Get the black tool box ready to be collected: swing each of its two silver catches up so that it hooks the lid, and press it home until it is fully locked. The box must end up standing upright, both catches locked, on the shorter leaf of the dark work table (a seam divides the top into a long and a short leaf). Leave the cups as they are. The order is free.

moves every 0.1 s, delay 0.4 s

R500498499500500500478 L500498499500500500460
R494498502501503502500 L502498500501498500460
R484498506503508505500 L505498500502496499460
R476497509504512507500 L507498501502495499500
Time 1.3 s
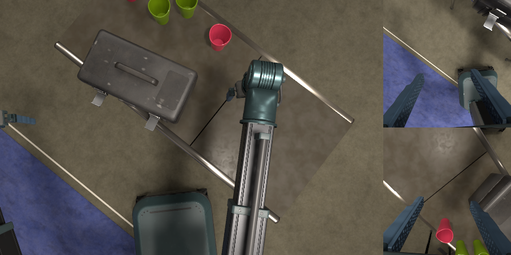C586 R538712287500600500401500489080e534648262 L371711267500600499599500512080e379648244

R471497511504514509500 L508498502502493499460
R470496512503515510500 L508498502503492499460
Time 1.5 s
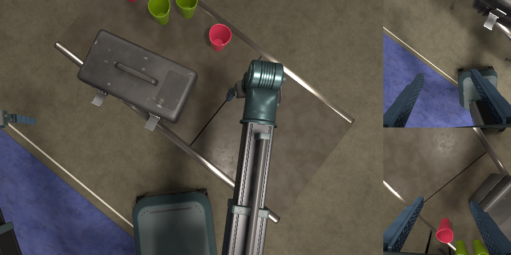C586 R538712287500600500401500490080e534648262 L371711267500600499599500512080e379648244

R469495511503515511500 L508498502503492499460
R469494510503515511500 L508498502503492498470
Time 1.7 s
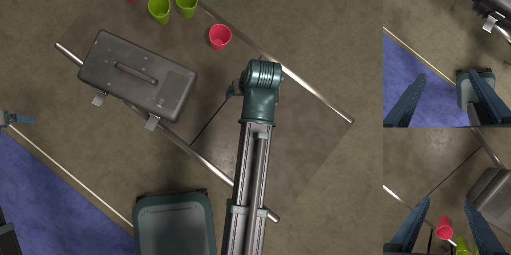C586 R534711289496600503400496497058e533648262 L372711268501600501599499515066e380648243

R469493510502515511500 L509498502503492498500
R470492510501515511500 L509498501502493498500
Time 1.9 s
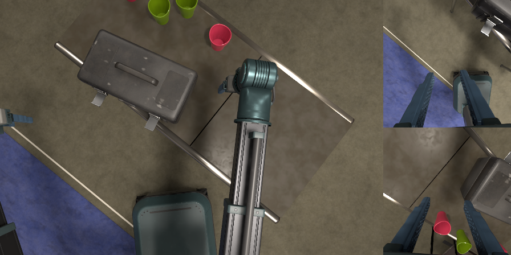C586 R527711292490599506401489507058e531648262 L374711269501600502598498521037e381648243

R471492510500515512500 L508498501502493498500
R472491509500515512500 L508498502503492498500
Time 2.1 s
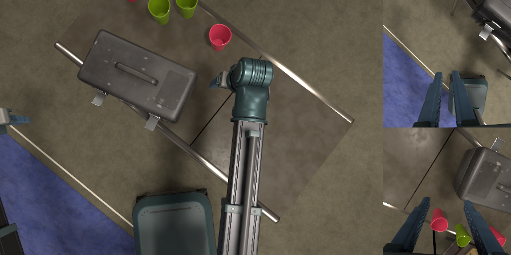C586 R521710294483598510403481518058e529648263 L376711269502600505596497526008e382648242

R472490509500515512500 L509498502503492498500
R473489508499514512500 L509497501502492498500
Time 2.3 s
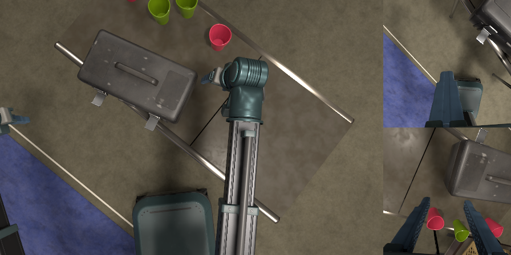C586 R514709297477596513408474529058e527648263 L377711270503600507595495532000e383648241

R473488508498514512500 L508497502502492498500
R473488507497514513500 L508497502502493498500
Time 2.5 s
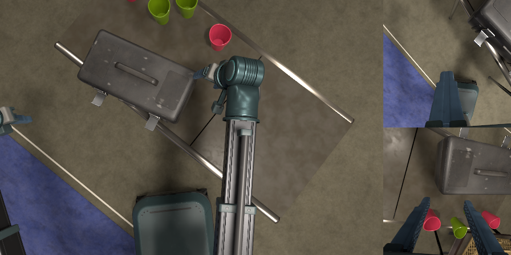C586 R508708299470594516414466539058e525648264 L379711270504600508593493537000e384648241

R473488507497513513500 L508498501503493498500
R474487507497513513500 L509498500503492498500
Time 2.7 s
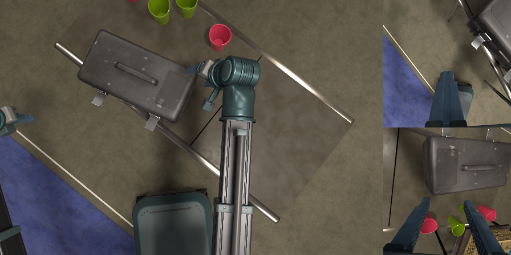C586 R502706301464591519422459548058e523648264 L381711271505599511590491542000e385648240

R474486506496513513500 L509497501502492498500
R475485506495513513500 L508497501502492497500
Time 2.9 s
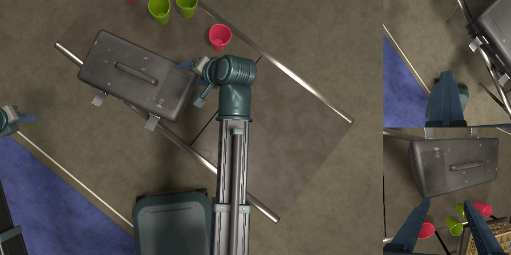C586 R496704303458588522432454557058e522648264 L383710272506599512587489548000e387648240

R476485507495512513500 L508497501502493497500
R476485506495512513500 L508497500502493497500
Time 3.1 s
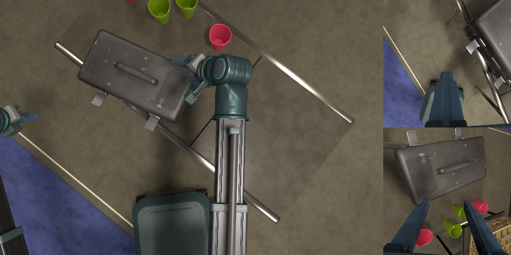C586 R490702305452584524442449564058e520648264 L384710272506599515584487552000e388648239

R476484505494512513500 L509497501502492497500
R478484504494512513500 L509497501502492497500
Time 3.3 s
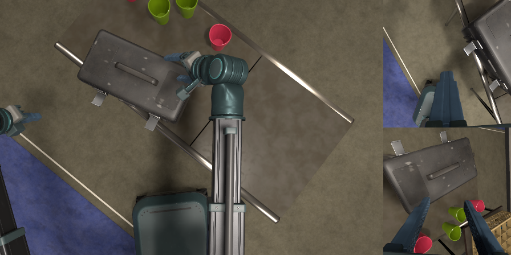C586 R485699306447581526454447571058e518648264 L386710273507598516581485557000e389648238

R479483504493511514500 L508497501502493497500
R479483504493511514500 L508497501502493497500
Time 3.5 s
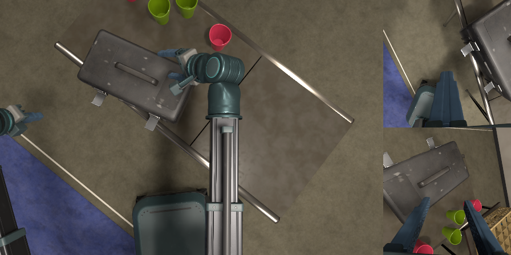C586 R479697308442576528466446577058e516648265 L388710273508598518577482561000e390648237

R479484504492510513500 L508496501502492497500
R480484504492510513500 L508496501502492497500
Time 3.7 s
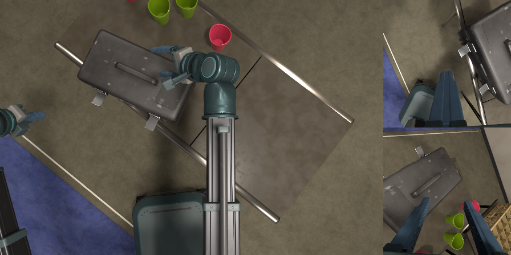C586 R474694309437572530478447582058e514648265 L390710273509598520573480565000e391648236

R481483504492510514500 L509497501502493497500
R482482503491510514500 L509497501502493497500
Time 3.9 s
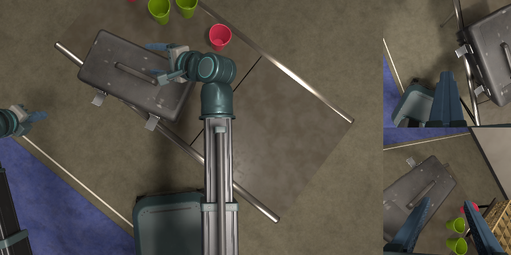C586 R470691310433567532491450586058e513648265 L391709274510597522569477569000e392648236

R482482503491509514500 L508496501502492497500
R482482503491508514500 L507496501501492496500
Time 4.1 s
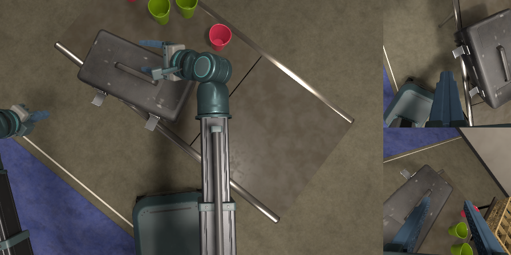C586 R465688311429562533502455589058e511648265 L393709274511597524564475572000e393648235

R482482503490508513500 L507496500501493496500
R483483503490508514500 L508497500502493496500
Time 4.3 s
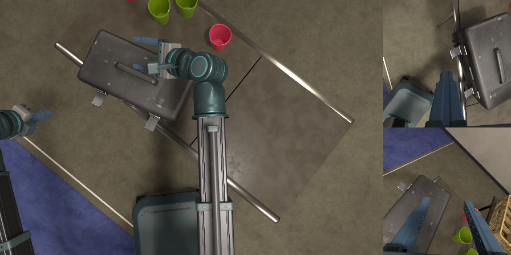C586 R461685313426557535513461591058e509648265 L395709275512596525560473575000e394648234

R484482502490508514500 L509496500502493497500
R487483501490507513500 L508496501501493497500
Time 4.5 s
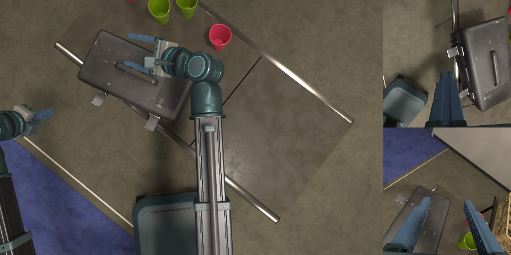C586 R457681313422552536522469593058e508648265 L397708275513595527554470578000e395648233

R488484501491506511500 L507496501501494497500
R492489501495504508500 L505497500501496498500
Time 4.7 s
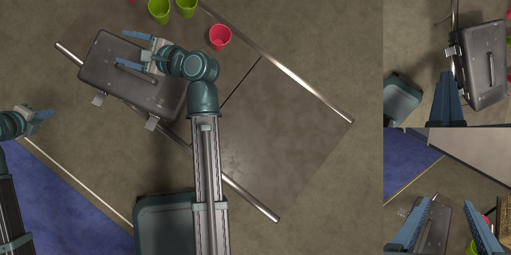C586 R453678314420547537531479593058e506648266 L398708275514595529549468581000e396648233

hold
R500497498500500501500
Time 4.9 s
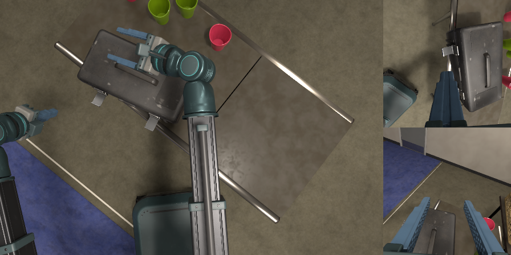C586 R450675315417541538538490592058e504648266 L400707276515594531544466583000e397648232

hold
R500498499
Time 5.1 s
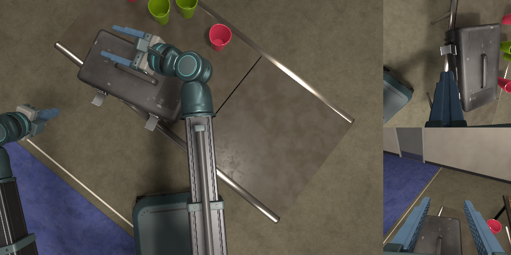C586 R448672316416537539542499591058e503648266 L401707276515594532540465585000e398648231

R500498499500500500500
hold
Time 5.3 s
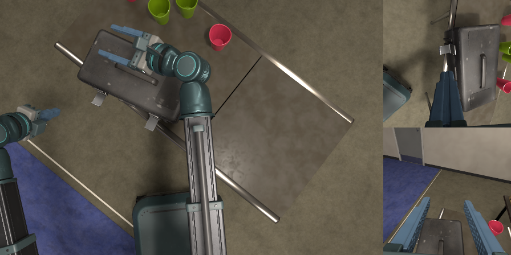C586 R447671316416536540542500591058e502648265 L402707276515593532539464585000e398648231

R500501499 L500501499
R501505499e500507501 L500505499e499507501
R501510499e500511500 L500510499e499511501
R500514499e500516500 L500514499e499516500
R500518499e500519500 L500518499e499519501
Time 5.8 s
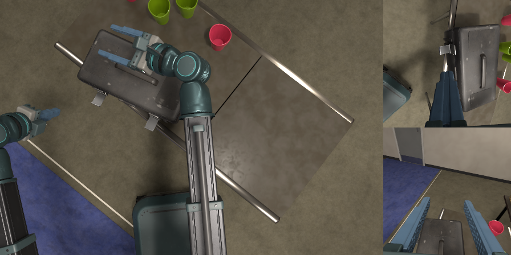C586 R447671316416536539542500591058e502648265 L402707276515593532539464585000e398648231

R500521499e499521500 L500522499e500521502
R501525499e499522501 L501525499e500522503
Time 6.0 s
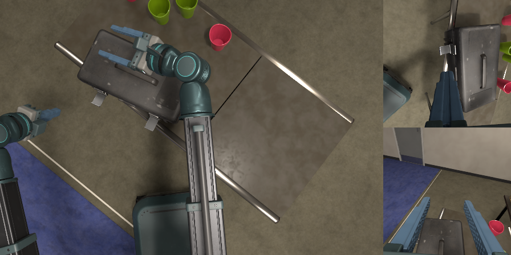C586 R447673316416536539542500591058e502649266 L401708276515593532539464585000e398649231

R500527498e499523501 L501527499e501523504
R500526498e499522501 L500527499501500499500e500522503
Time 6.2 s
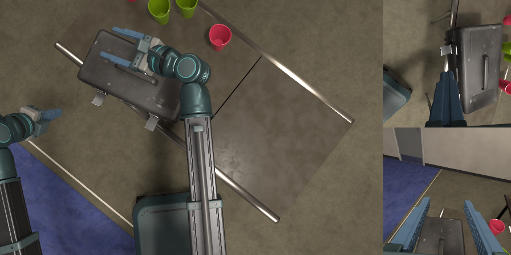C586 R447676316416536539542500591058e502653266 L401711276515593532539464585000e398653231

R500523499e500522500 L500525499e499522501
R501523499e500522501 L500526499e500522501
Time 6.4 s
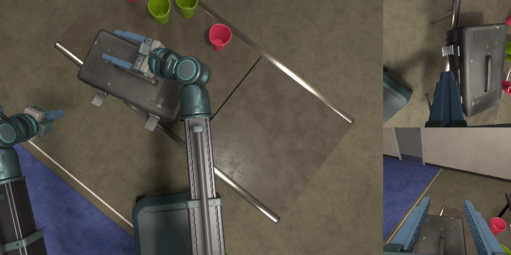C586 R447681316416536539542500591058e502657266 L401716276515594532539465585000e398657231

R501523499e500522501 L500526498e500522501
R500523499e500522500 L501526499e500522501
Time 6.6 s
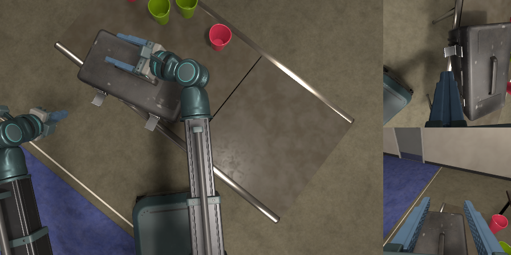C586 R447686316416538539542500591058e502662266 L401721276515594531539466585000e399662232

R500522499e500522501 L500525499e500522501
R500523499e500522500 L500526499e500522501
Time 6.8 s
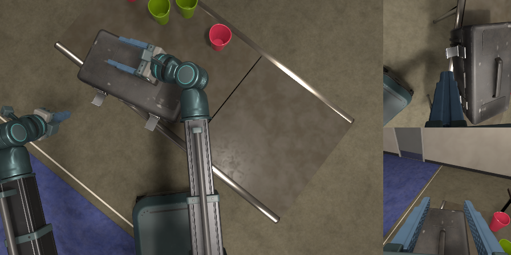C586 R447692316416538539542500591058e502667266 L401726276515594531539466585000e398667232

R500523499e500522500 L500525499e500522501
R500523499e500523500 L501526499e501523501
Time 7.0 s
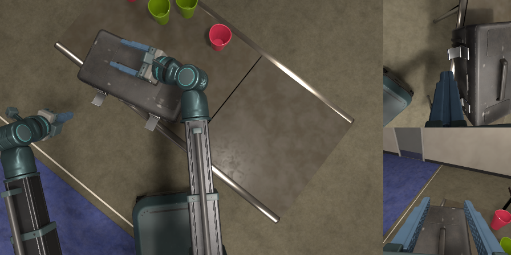C586 R447697316416538539542500591058e502672266 L401731276515594531539466585000e398672232

R501523499e500522500 L500526499e501522501
R501523499e500522500 L500526499e500522501
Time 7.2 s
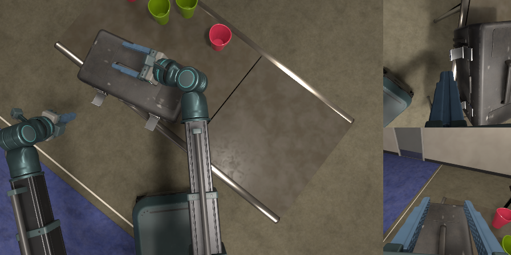C586 R447702316416538539542500591058e502677266 L401736276515594531539465585000e398677232

R500524499e499522500 L500526499e500522502
R500523499e499522500 L500526499e500522501
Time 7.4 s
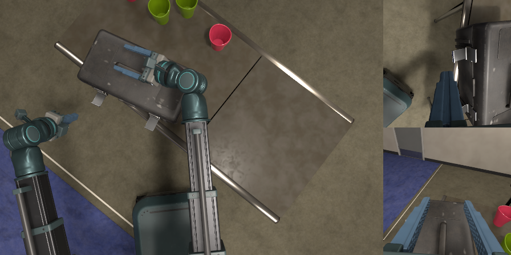C586 R447706316416538539542500591058e502682266 L401741276515594531539465585000e398682232

R500524499e500522500 L500526499e501522502
R501523499e500522500 L500526499e501522502
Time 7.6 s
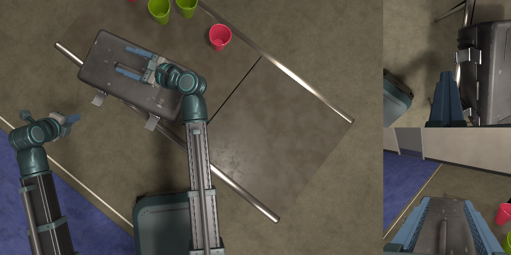C586 R447711316416538539542500591058e502687266 L402746276515594531539466585000e398687232

R500523498e500522500 L500526499e501522501
R500523499e500522500 L501526499e500522501
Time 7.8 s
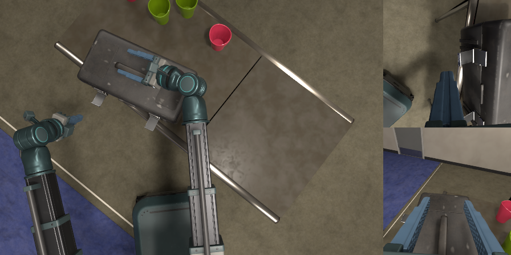C586 R447717316416538539542500591058e502692266 L401751276515594531539466585000e398692232

R500522499e500522500 L501525499e500522501
R500523499e500522500 L500526499e500522501
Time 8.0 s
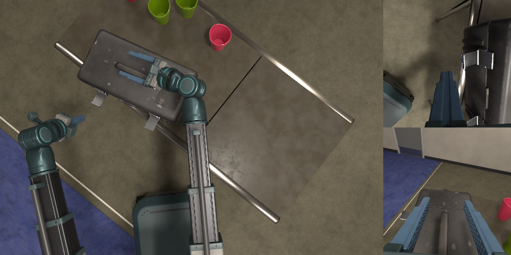C586 R447722316416538539542500591058e502697266 L401756276515594531539466585000e398697232

R501522499e500522500 L500525499e500522501
R500519499e501523500 L500522499e499523499
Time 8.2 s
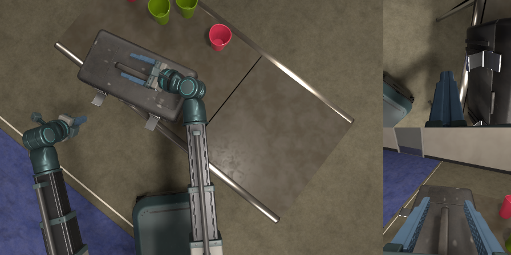C586 R447727316416538539542500591058e502702266 L401761276515594531539466585000e398702232

R500515499e501520500 L500517499e499520498
R500509499e500513500 L500510499e499513499
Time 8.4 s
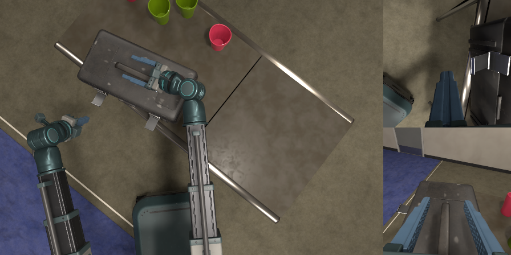C586 R447731316416538539542500591058e502707266 L402766276515594531539465585000e398707232

R501503499e500505500 L500504500e500505501
hold
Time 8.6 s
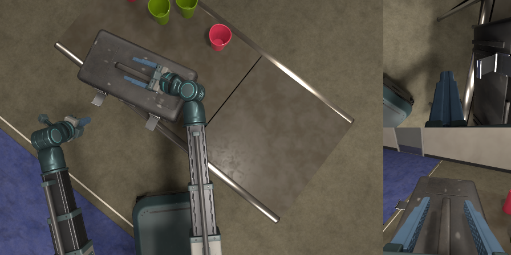C586 R447736316416538539542500591058e502712266 L402771276515594531539465585000e398712232

L500498499
hold
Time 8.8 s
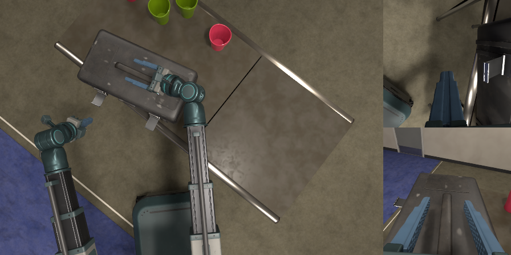C586 R447740316416536539542500591058e502717266 L401776276516593532539464585000e398717231

hold
hold
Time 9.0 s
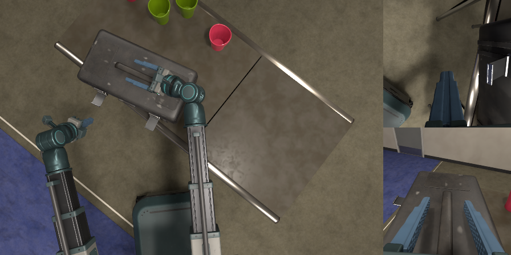C586 R447741316416536540542500591058e502718266 L401777276516593532539464585000e398718231

R500504499499500497500 L507499517
R499510499497500494500 L514498534
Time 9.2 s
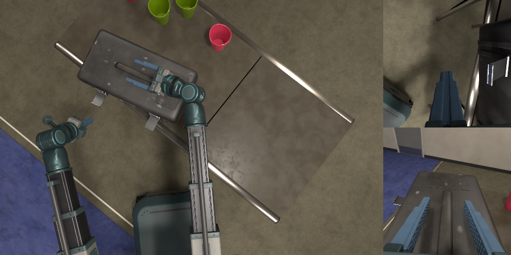C586 R447742316416536540542500591058e502718265 L401777276516593532539464585000e398718231

R500513499497500493500 L515494536505500498500
R501512499497501494460 L513487527512501495500
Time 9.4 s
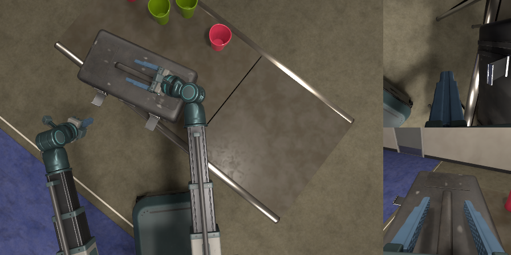C586 R447742316416536539542500591058e502718266 L401777276516593532539464585000e398718231

R501507498498501496460 L509481516516501492500
R500502499500500498460 L505477510517500492500
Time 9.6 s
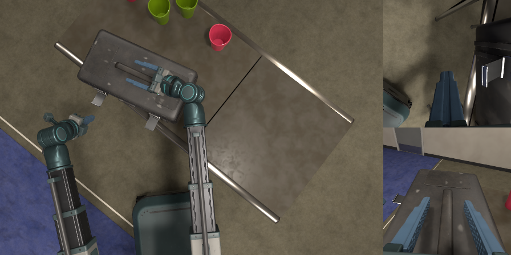C586 R447743315417539539542500591058e502718266 L403777281516593532539464585000e399718233

L506477510517500492500
L507478513514500494500
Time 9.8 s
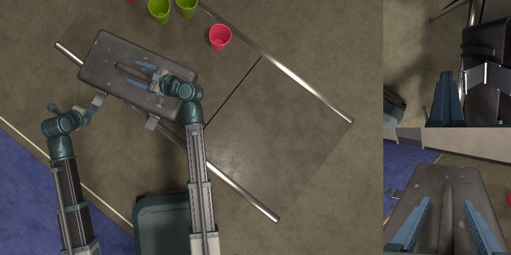C586 R447746316419544538542500591058e501718266 L406776288518591536538459583000e401718240

R501498499500500501460 L508483516510500495500
R501498499500500501471 L509489513506500497500
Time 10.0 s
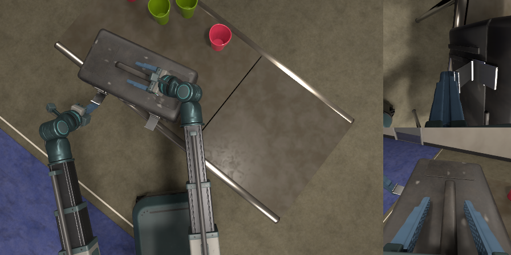C586 R447748315420546538543500590058e500718266 L408772291523585547536448577000e400718238

L511495493
L514499471500500500500
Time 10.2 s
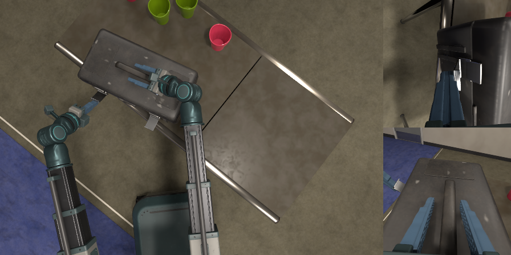C586 R447748315420547538543500590037e500718266 L409767294528578556533438571000e398718234

R499498497500500500500 L523503462497500502500
L533507463495500503500
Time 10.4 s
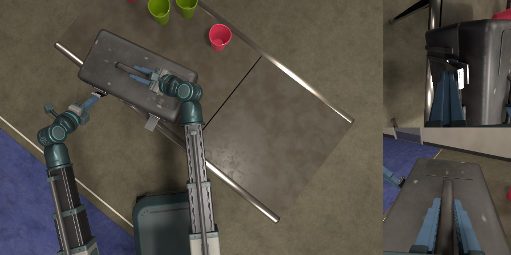C586 R447748316420546538543500590022e500718267 L411764297530574561531432567000e398718234

L539509467493500503500
L541511470491500504500
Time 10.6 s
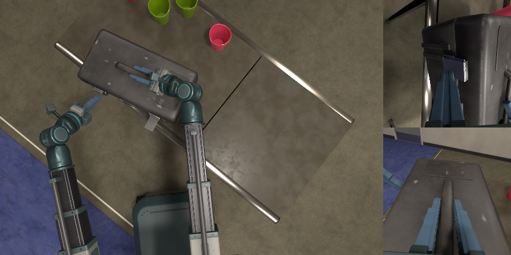C586 R447748316420546538543500590022e500718267 L413764295530573561531431566000e400718233

L541514472488500505500
L539516473486500507500
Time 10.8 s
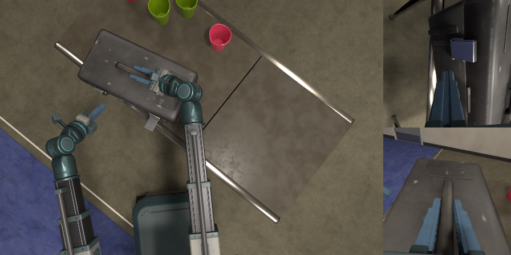C586 R447748316420546538543500590022e500719267 L419765287529575560532434568000e404719226

L538515473486500507500
L538511475488500505500
